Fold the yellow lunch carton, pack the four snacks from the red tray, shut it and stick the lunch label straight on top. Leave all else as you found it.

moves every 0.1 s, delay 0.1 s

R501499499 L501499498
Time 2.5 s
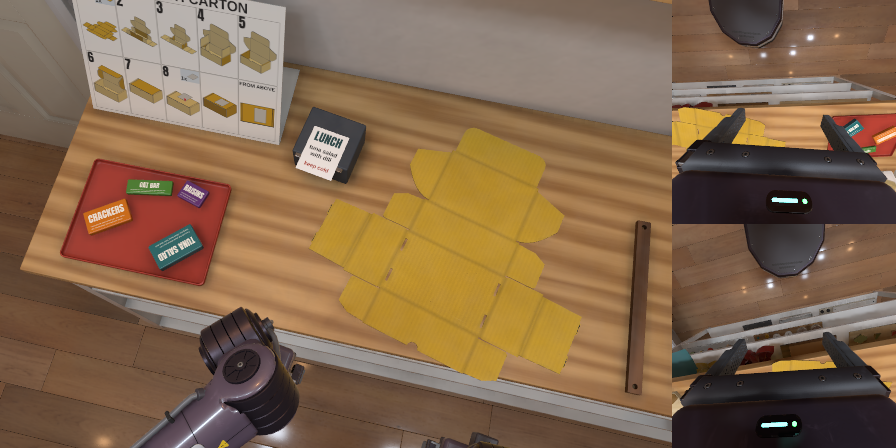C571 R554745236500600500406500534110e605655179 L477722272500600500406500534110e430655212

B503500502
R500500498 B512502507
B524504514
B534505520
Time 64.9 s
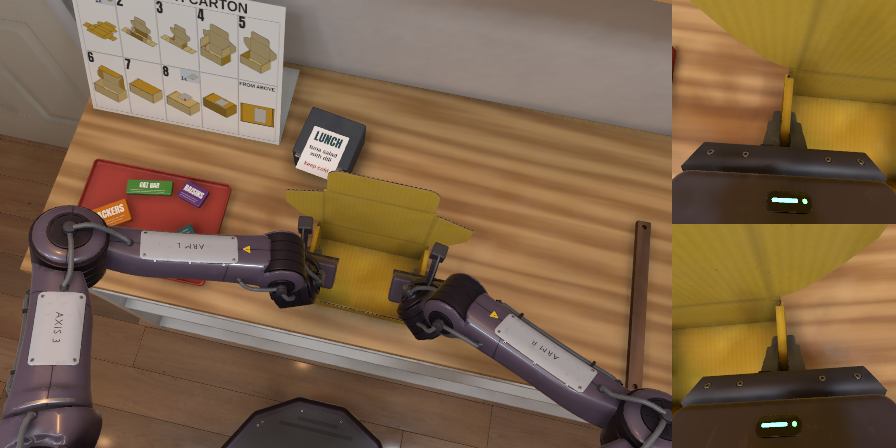C571 R546773318512587549597500477009e600687245 L495774329510587548598501478009e418682303

R499504499 L502503499
R499509499500500500508 L502508499500500499508
R498506499 L501506499
hold
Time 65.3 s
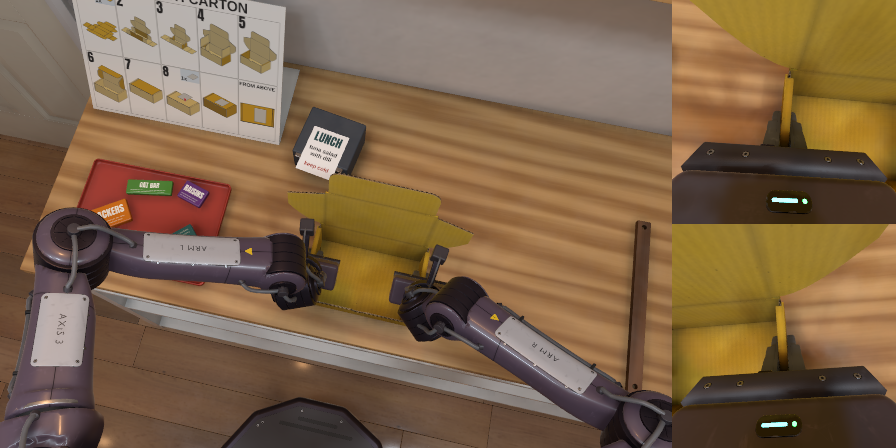C571 R547775317512587549597500477009e600688245 L495776329511587548597501478009e419683303

R497499499
hold
hold
R500501500 L499502499
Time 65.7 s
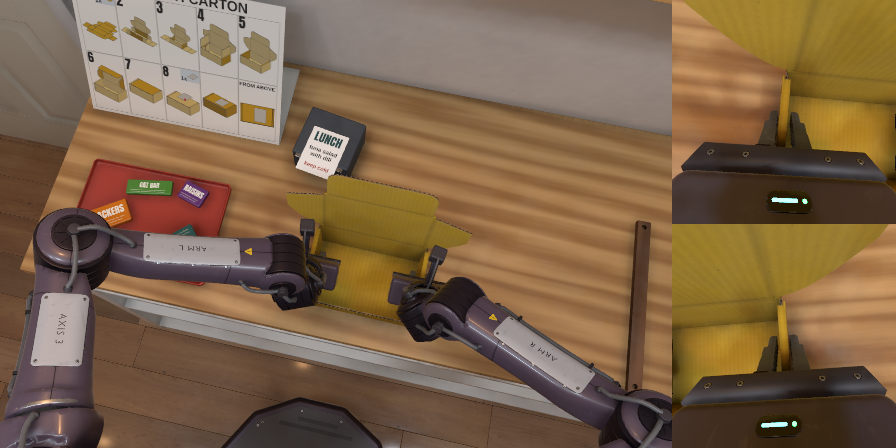C571 R546775317511587549597500477017e600688245 L496776329511587548598500478017e419683303

R500512500 L499512499
R499522499 L499521499
R500517498 L498518499
hold
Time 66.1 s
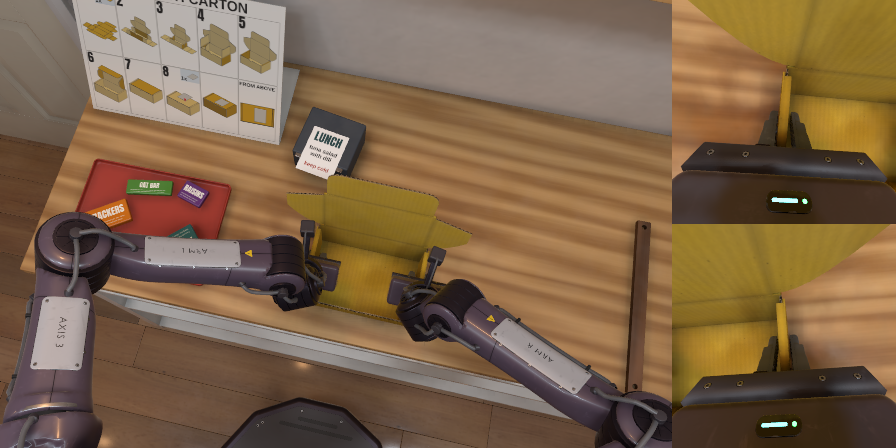C571 R546778317511587548597501477017e599689245 L496778328511587547597499478017e419684303

hold
hold
hold
R501509501505499498513 L499510502506499499513
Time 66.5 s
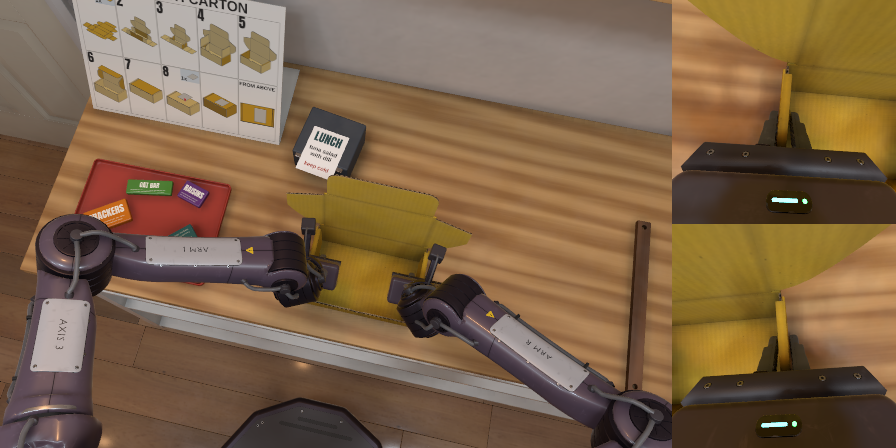C571 R546779317510589544597500477017e598689246 L496779328510589544597500478017e420685303

R502497501 L499497501
R502485501 L499484501507500499500
R501483502506500499500 L500483501
hold
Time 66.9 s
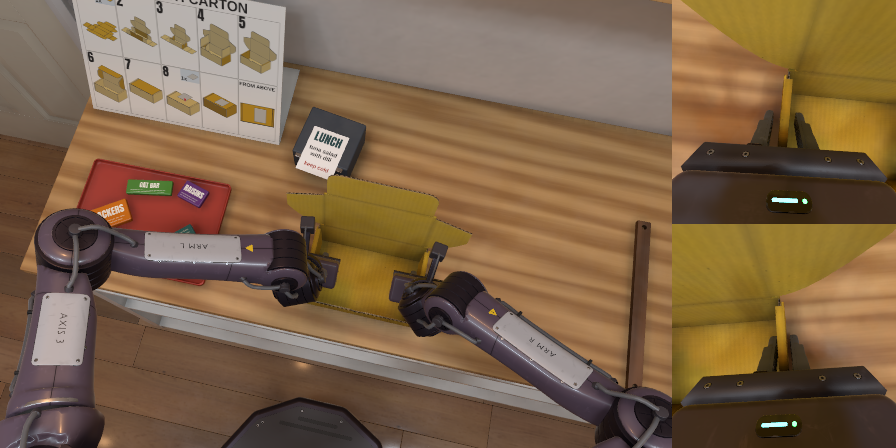C571 R547775318511588547597500477029e600688245 L496775329510588547598500478030e419684303

R499496497 L499496496
L499498498
hold
hold
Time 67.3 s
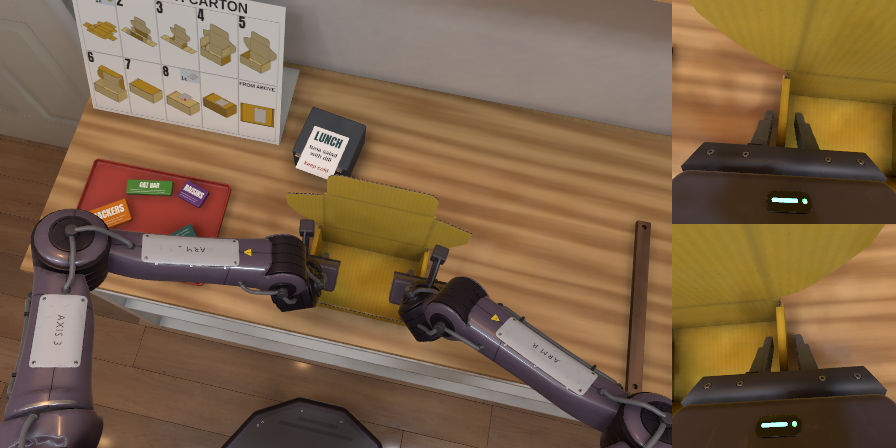C571 R546774317511587549597500477030e600688244 L495774328511587549598500478030e418683303

hold
hold
hold
hold
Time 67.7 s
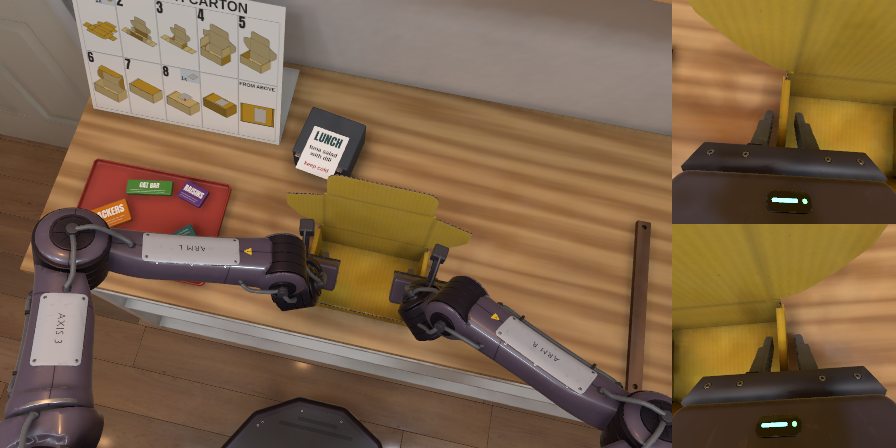C571 R546775317511587549597500477030e600688244 L496774328511587549598500478030e418683303

hold
R499500499 L499500500
R499500498
hold
hold
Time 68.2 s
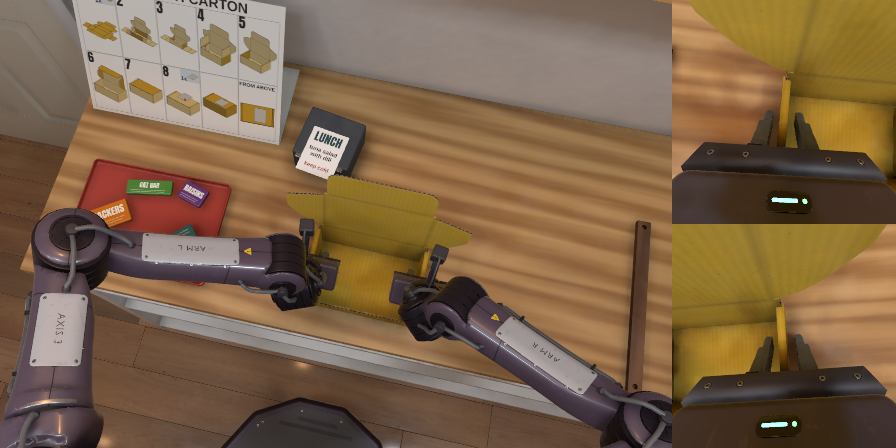C571 R546775317511587549597500477030e600688244 L495775328511587549598500478030e418683303

hold
R497485491 L497475500500500500505
R496469482500500500504 L492453501499501500524
R498463478 L476456502499505501500e470472499
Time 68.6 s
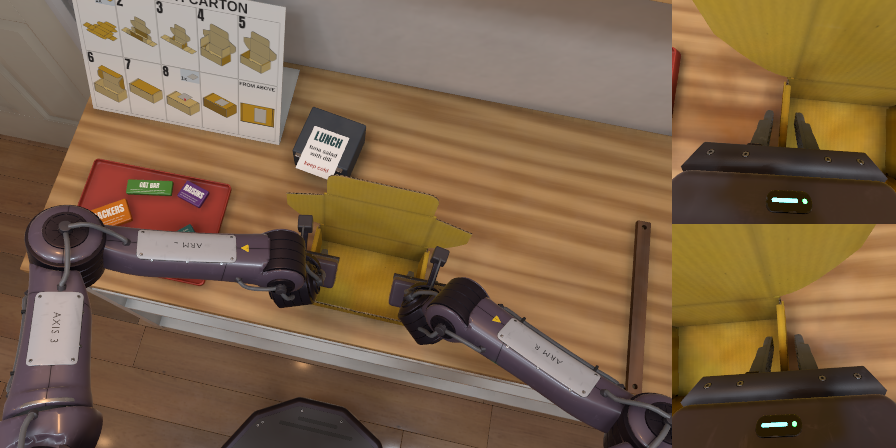C571 R546768314511587549597500478030e602686243 L494764329511587548597500477030e415679303

R504465478499499501500 L458471504499508501540
R515472482497498503500 L447485505498511502540
R527481488496498505507 L443496503497514502539
R535487490496498506500 L442501500496517503500
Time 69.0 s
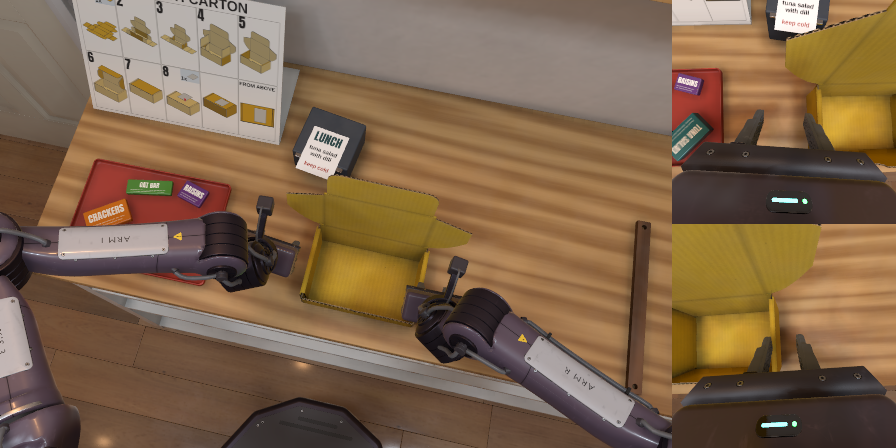C571 R552756306506589546598504480037e609679232 L473757331516589543592502462072e390671295

R539489491496498507503 L443501498495521503500
R540490491496497507500 L444500498495524503500
R537491492496497506500 L442501500494526504500
R522495495 L441503501494526504500
